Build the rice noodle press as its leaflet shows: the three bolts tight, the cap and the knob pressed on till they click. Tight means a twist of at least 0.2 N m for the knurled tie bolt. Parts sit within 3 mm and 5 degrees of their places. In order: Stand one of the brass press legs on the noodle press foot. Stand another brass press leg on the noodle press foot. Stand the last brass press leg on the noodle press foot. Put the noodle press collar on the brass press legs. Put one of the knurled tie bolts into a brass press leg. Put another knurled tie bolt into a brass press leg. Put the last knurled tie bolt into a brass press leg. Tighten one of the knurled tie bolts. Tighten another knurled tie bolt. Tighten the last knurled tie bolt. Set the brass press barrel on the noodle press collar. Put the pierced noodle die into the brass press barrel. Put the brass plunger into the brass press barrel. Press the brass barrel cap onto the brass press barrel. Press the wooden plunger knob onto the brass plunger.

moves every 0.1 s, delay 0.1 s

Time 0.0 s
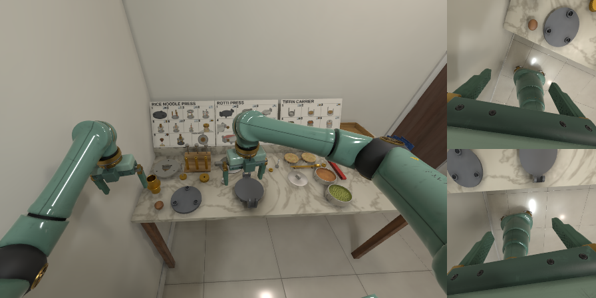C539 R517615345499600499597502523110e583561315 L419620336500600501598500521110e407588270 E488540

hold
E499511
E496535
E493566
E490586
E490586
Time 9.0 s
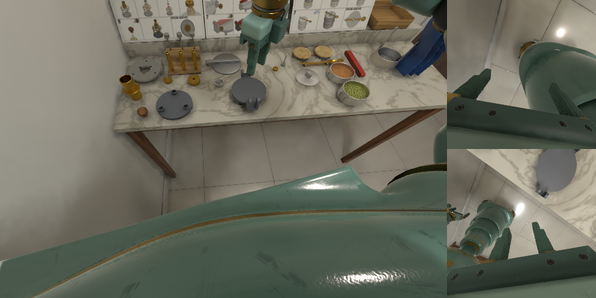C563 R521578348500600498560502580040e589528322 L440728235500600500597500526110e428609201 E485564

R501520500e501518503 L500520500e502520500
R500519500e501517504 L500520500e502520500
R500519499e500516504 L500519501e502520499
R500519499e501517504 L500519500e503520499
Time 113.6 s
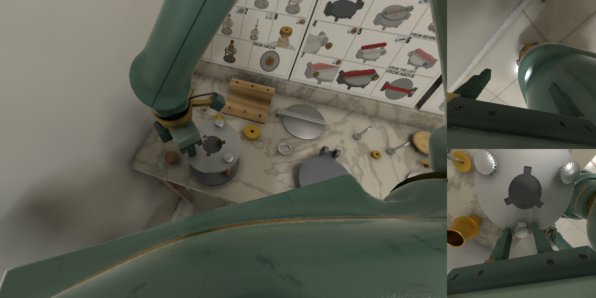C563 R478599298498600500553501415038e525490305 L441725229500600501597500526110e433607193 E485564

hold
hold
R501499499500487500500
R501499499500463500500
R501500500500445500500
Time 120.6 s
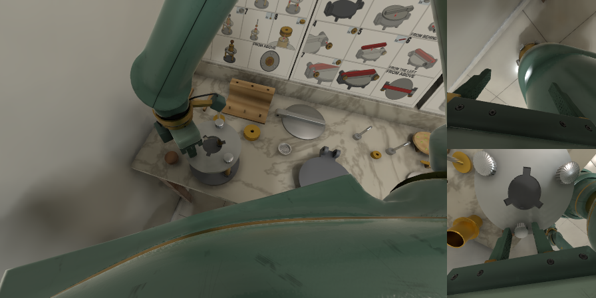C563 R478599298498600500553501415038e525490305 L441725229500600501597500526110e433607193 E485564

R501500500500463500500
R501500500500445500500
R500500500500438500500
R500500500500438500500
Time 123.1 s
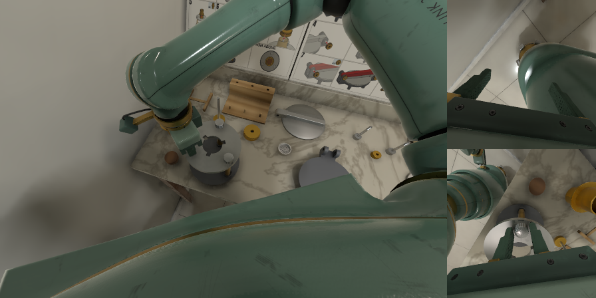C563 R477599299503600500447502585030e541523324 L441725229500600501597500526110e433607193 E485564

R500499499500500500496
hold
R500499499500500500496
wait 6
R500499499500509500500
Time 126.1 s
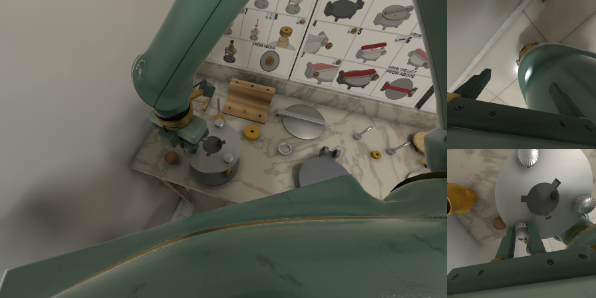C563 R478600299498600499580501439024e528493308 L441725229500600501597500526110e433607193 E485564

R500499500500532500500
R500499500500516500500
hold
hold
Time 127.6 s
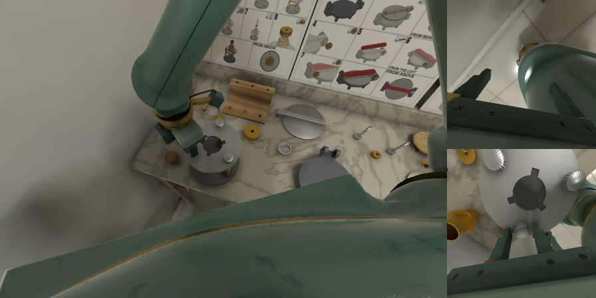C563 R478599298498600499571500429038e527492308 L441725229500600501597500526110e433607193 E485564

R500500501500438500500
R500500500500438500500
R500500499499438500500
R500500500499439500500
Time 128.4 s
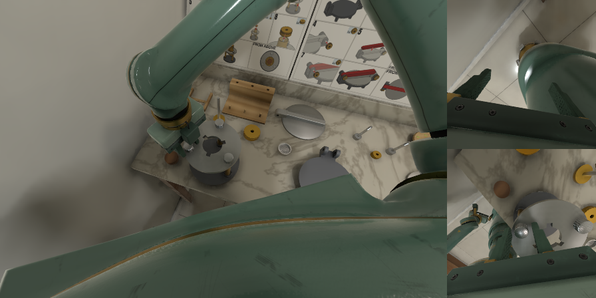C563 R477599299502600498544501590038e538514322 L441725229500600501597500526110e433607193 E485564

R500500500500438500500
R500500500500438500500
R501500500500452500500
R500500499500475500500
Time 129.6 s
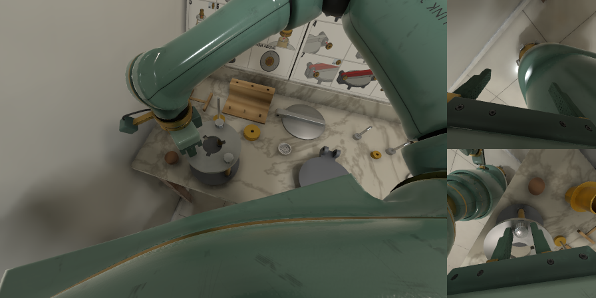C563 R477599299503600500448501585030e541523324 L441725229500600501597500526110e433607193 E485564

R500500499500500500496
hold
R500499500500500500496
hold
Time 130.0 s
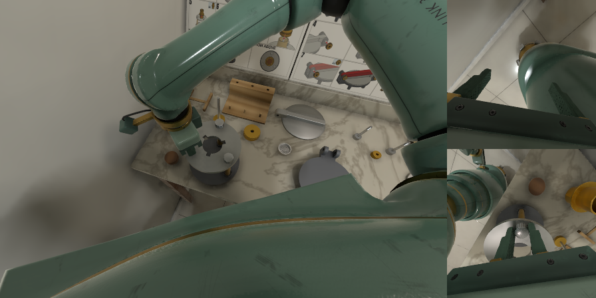C563 R477600299503600500448501585024e541523324 L441725229500600501597500526110e433607193 E485564

R501499500500500500496
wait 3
R500499500
hold
hold
R500499500500509500500
R500499500500525500500
R500499500500537500500
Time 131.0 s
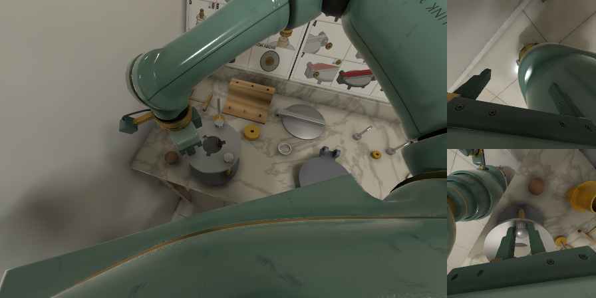C563 R477600299503600500451501587024e541523324 L441725229500600501597500526110e433607193 E485564

R500499500500541500500
R500499499500541500500
R500499499500541500500
R500499499500541500500
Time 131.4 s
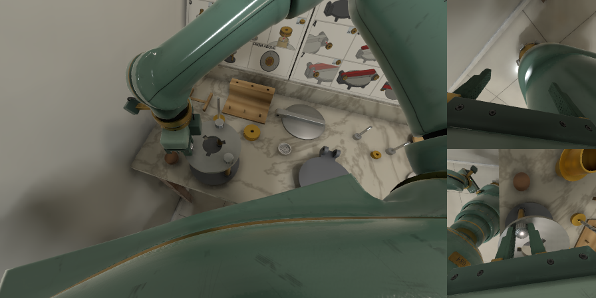C563 R477600299502600498505501600024e539517323 L441725229500600501597500526110e433607193 E485564

R500499499500541500500
R500499499500541500500
R500499499500541499500
R500499499500541499500
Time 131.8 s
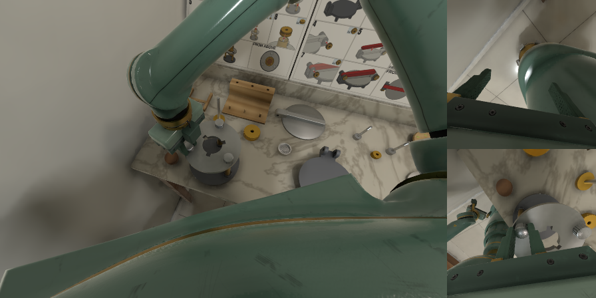C563 R477600299501600497566501575024e536509320 L441725229500600501597500526110e433607193 E485564

R500499499500541500500
R500499499501541500500
R500499499500541500500
R500499499500541500500
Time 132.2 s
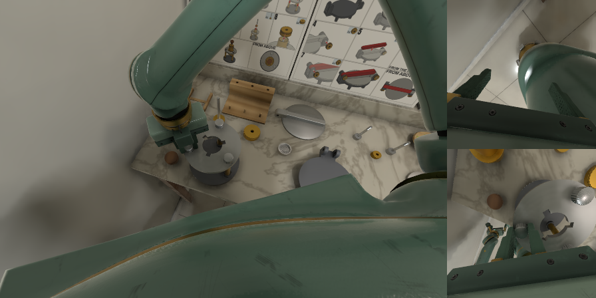C563 R477600299500600497595501531024e534504317 L441725229500600501597500526110e432607193 E485564

R500499499500541500500
R500499499500541499500
R500499499500541499500
R500499499500541500500
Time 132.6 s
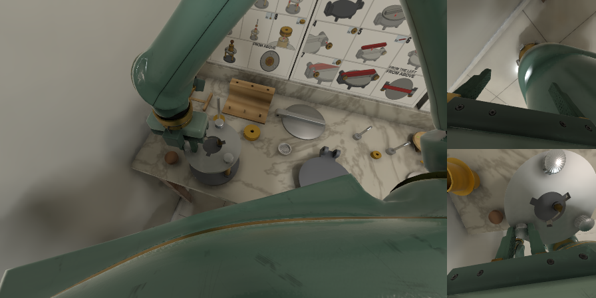C563 R478600299499600498596501472024e531498313 L441725229500600501597500526110e432607193 E485564

R500499499501541500500
R500499499500540499500
R500499499500532500500
R500499499500516500500
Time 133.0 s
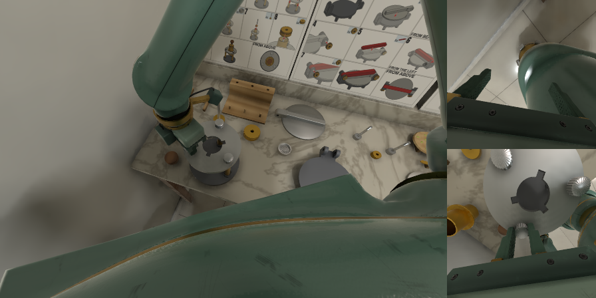C563 R478600299498600499564500423024e527491307 L441725229500600501597500526110e433607193 E485564

hold
R500499499500500500500
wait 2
R500500499500500500515
R500500499500500500514
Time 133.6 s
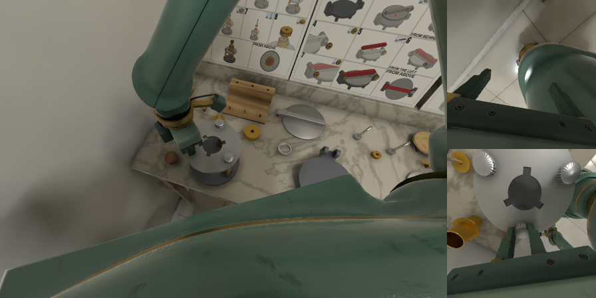C563 R478600298498600499552501415024e525490305 L441725229500600501597500526110e433607193 E485564

hold
hold
hold
hold
R500499500500487500500
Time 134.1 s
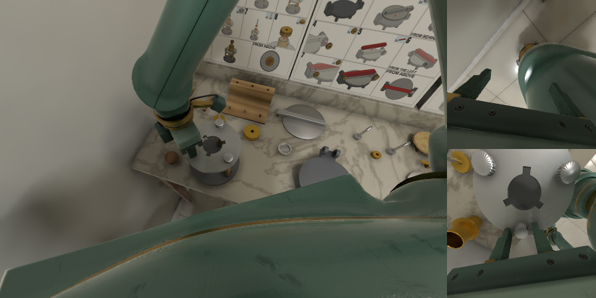C563 R478600298498600499552501415038e525490305 L441725229500600501597500526110e433607193 E485564

R500499500500463500500
R501500501500445500500
R501500501500438500500
R500500500500438500500
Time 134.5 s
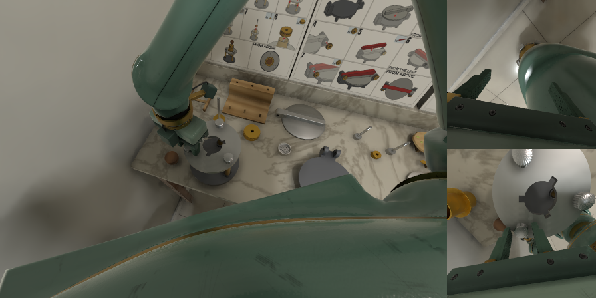C563 R478600299499600498590500456038e529495310 L441725229500600501597500526110e433607193 E485564

R500500499500439500500
R500500500500438500500
R501500500499439500500
R500500500499439500500
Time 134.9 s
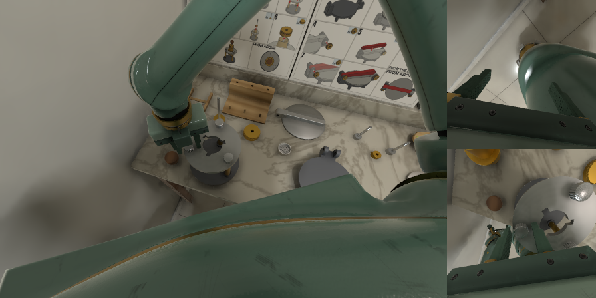C563 R478600299501600497590501543038e534505318 L441725229500600501597500526110e433607193 E485564

R500500500500438500500
R500500500500438501500
R500500499500438500500
R500500500500438500500
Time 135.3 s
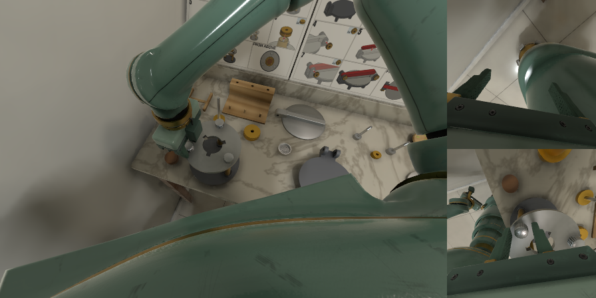C563 R477600299502600498522502597038e538514322 L441725229500600501597500526110e433607193 E485564

R500500500500438500500
R501500499500451500500
R501500499500476500500
hold
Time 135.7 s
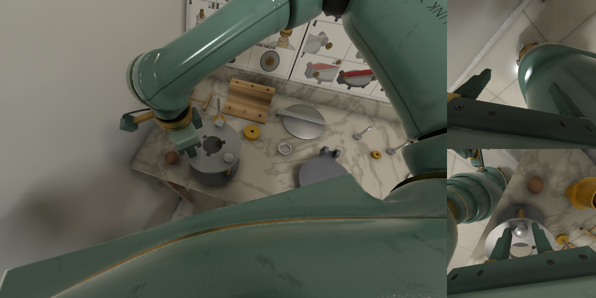C563 R477600299503600500449502586038e541523324 L441725229500600501597500526110e433607193 E485564

hold
hold
hold
R499499500500500500496
hold
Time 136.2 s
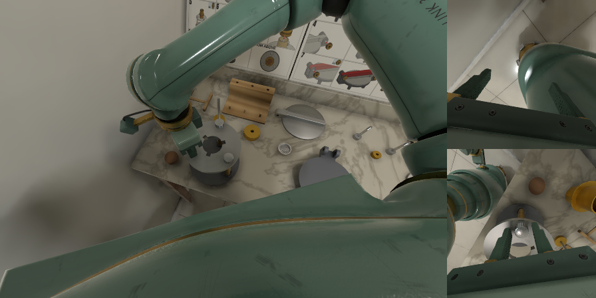C563 R477600299503600500448502585038e541523324 L441725229500600501597500526110e433607193 E485564

R500500500500500500496
hold
R501500499500500500496
hold
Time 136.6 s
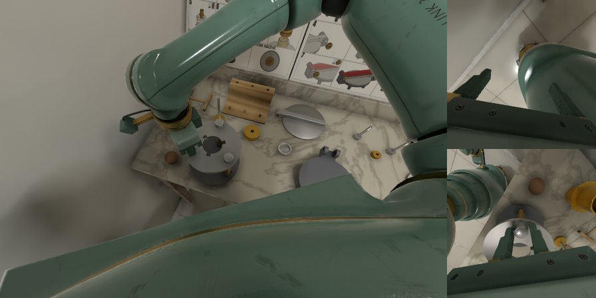C563 R477600299503600500448502585026e541523324 L441725229500600501597500526110e433607193 E485564

R500499500500500500496
hold
R500499500500500500496
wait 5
R500499500500507500500
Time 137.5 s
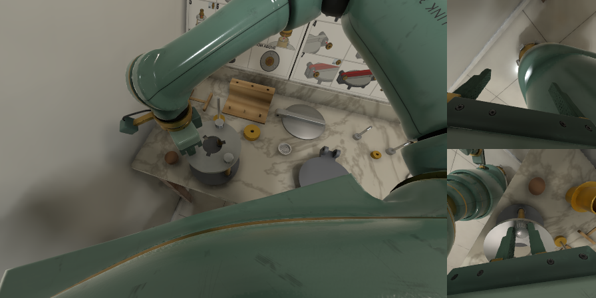C563 R477600299503600500448502585024e541523324 L441725229500600501597500526110e433607193 E485564

R500499500500519500500
R500499500500528500500
R500499499500532500500
R500499499500531500500
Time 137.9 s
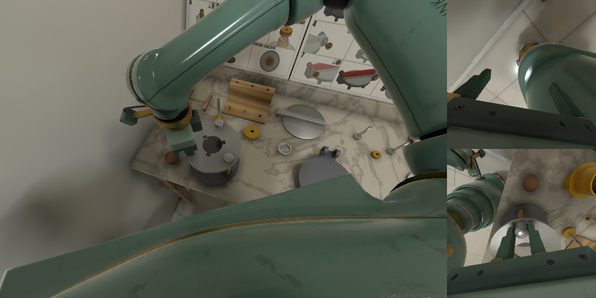C563 R477600299503600499475502597024e540521324 L441725229500600501597500526110e433607193 E485564

R500499499500519500500
hold
hold
R500499500500500500515
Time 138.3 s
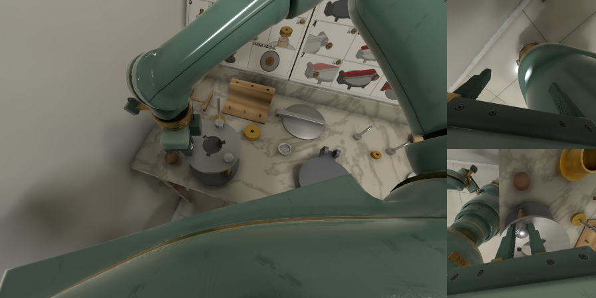C563 R477600299503600499497502600024e539518323 L441725229500600501597500526110e433607193 E485564

R500499500500500500514
hold
hold
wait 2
R500499500501500500492
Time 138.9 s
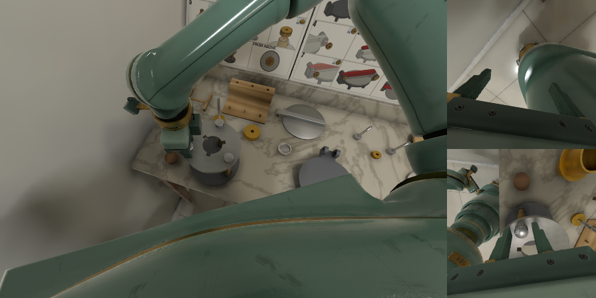C563 R477600299503600498497502600038e539517323 L441725229500600501597500526110e433607193 E485564

hold
hold
R501499499
hold
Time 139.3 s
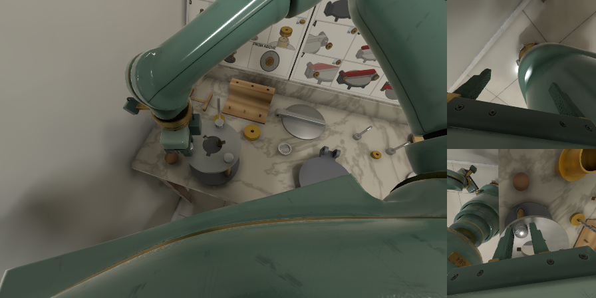C563 R477599299503600499497501600030e539517323 L441725229500600501597500526110e433607193 E485564

R500499500
R500500500500500500496
R500500500
R500500500500500500496
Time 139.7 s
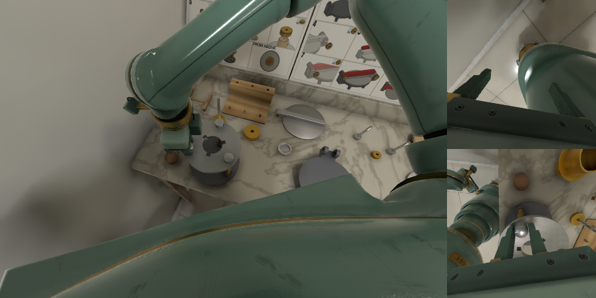C563 R477599299503600499497501600026e539517323 L441725229500600501597500526110e433607193 E485564

hold
R500499500501500500496
hold
R500499500500500500500
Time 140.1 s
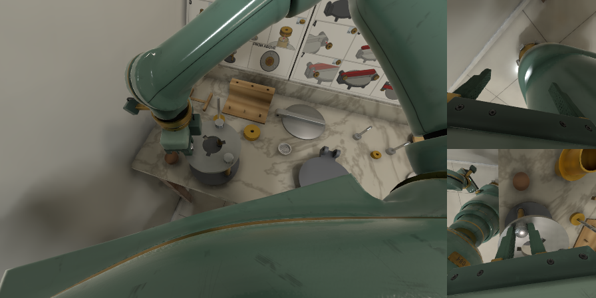C563 R477599299503600500498500600024e539517323 L441725229500600501597500526110e433607193 E485564

hold
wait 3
R500499500500503500500
R500499500500509500500
R500499500500514500500
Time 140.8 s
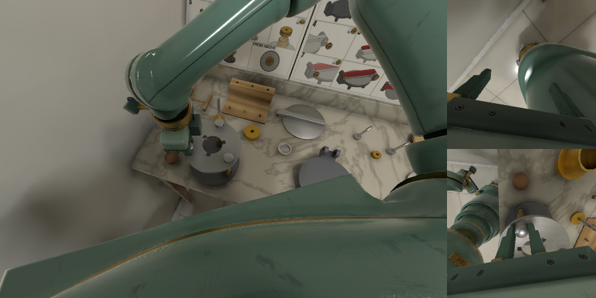C563 R477599299503600499501500600024e539517323 L441725229500600501597500526110e433607193 E485564

R500499500500516500500
R500499500500517500500
R500499500501517500500
R500499500501516500500
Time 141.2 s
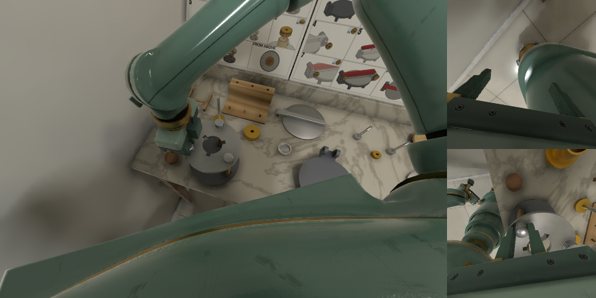C563 R477599299503600499524500597024e538514322 L441725229500600501597500526110e433607193 E485564

R500499500501516500500
R500499500501516501500
R500499500501516501500
R500499500500515500500
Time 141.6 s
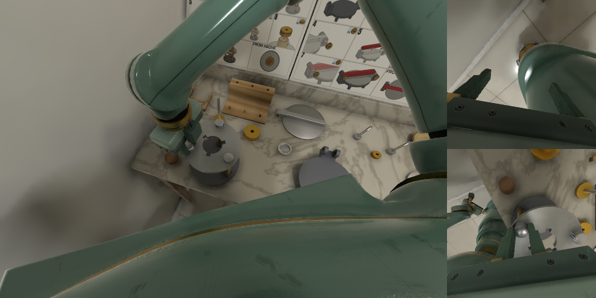C563 R477599299502600499546500589024e537512321 L441725229500600501597500526110e433607193 E485564

R500499500500515500500
R500499499501516500500
R500499500501516500500
R500499500500516500500
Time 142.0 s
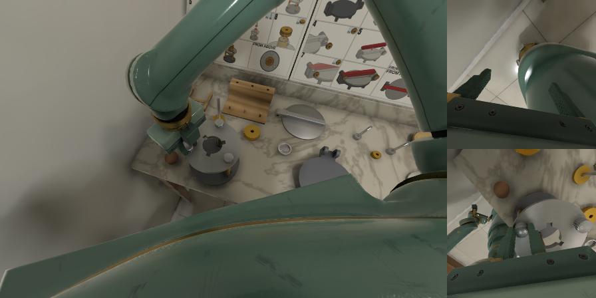C563 R477599299501600499565500576024e536509320 L441725229500600501597500526110e433607193 E485564

R500499500500516500500
R500499500501516500500
R500499500501516500500
R500499500500512500500
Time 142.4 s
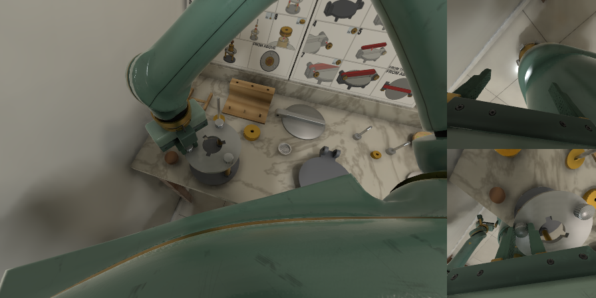C563 R477599299501600499581499559024e535507319 L441725229500600501597500526110e433607193 E485564

R500499500500506500500
hold
hold
R500499500500503500500
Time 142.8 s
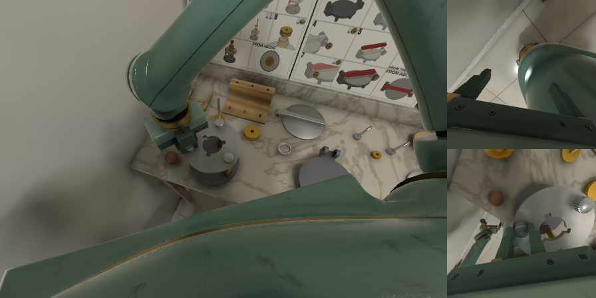C563 R477599299501600499585500552024e534505318 L441725229500600501597500526110e433607193 E485564

R500499500501516500500
R500499500501531501500
R500499500501539501500
R500499499501542500500
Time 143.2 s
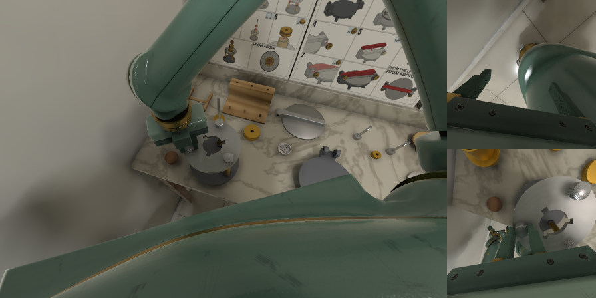C563 R478599299500600500599500517024e533501316 L441725229500600501597500526110e433607193 E485564

R500499499501541500500
R500499499501541500500
R500499499501541500500
R500499499501541501500
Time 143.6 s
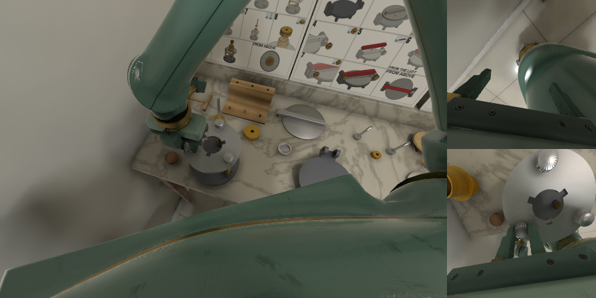C563 R478599299500600500594500465024e529496311 L441725229500600501597500526110e433607193 E485564

R500499499501541501500
R500499500501541500500
R500499500501532500500
R500499500501516500500
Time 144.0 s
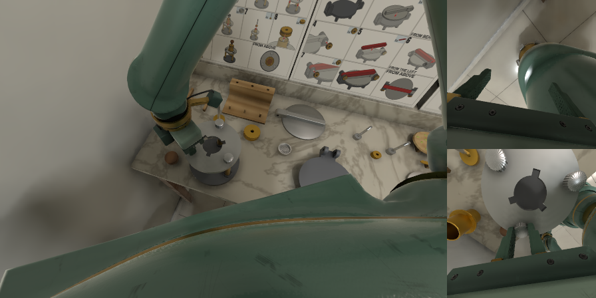C563 R478599298500600501559501419024e525491305 L441725229500600501597500526110e433607193 E485564

hold
hold
R500500500500500500514
hold
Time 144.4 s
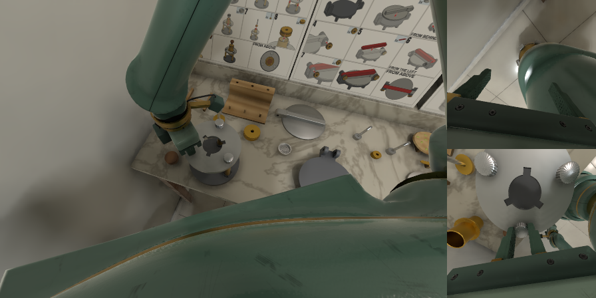C563 R478599298500600502552502415024e523489302 L441725229500600501597500526110e433607193 E485564

hold
hold
hold
R501499499500486500500
R501499499499463500500
